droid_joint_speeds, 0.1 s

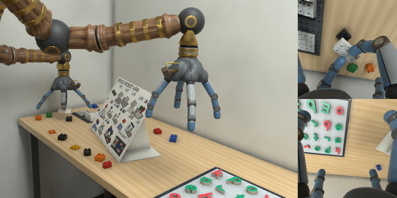R joints -73 50 77 95 -50 -103 -103, 630 26 269, 0 0 -100, 0 100 0, 195, tips 0 -110 179, 109 0 179, 0 109 179, -109 0 179. L joints -28 -40 74 98 38 -86 52, 131 714 69, 1 0 -100, 11 -99 0, 17, tips 0 18 163, 136 0 165, 0 -19 164, -135 0 166. Torso joints 584. Base. Camera 429 -851 540, 10 96 -25, 99 -9 5

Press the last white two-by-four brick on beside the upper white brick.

[-0.01, -0.01, 0.01, 0.01, 0.01, 0.01, 0.00, 0.00, 0.000, 0.000, 0.000, 0.000, 0.000, 0.000, 0.000, 0.000, 0.000, 0.000, 0.000, 0.000, -0.68, 0.23, 0.45, -0.16, -0.22, -0.23, 1.01, 0.99, 0.000, 0.000, 0.000, -0.011, 0.000, 0.016, 0.000, 0.000, 0.000, 0.000, 0.000, 0.000, 0.009, 0.000, 0.000, 0.00]
